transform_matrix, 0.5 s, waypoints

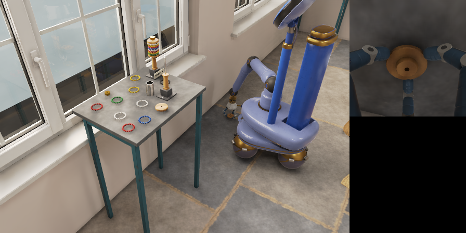R 476 -112 22, 0 0 -100, -23 97 0, 55, tips 0 -36 139, 30 16 139, -31 19 139. Base. Camera -848 1601 1609, 62 -50 -60, -64 -77 -2
matrix: -0.974 -0.226 0.001 0.476 -0.226 0.974 0.001 -0.112 -0.001 0.001 -1.000 0.022; gripper: 0.055; thumb: 0.000 -0.036 0.139; index: 0.030 0.016 0.139; middle: -0.031 0.019 0.139
base: 0.000 0.000 0.000

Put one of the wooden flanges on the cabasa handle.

matrix: -0.983 -0.184 0.002 0.470 -0.184 0.983 0.001 -0.095 -0.002 0.001 -1.000 0.024; gripper: 0.040; thumb: 0.000 -0.035 0.139; index: 0.029 0.016 0.139; middle: -0.029 0.017 0.138
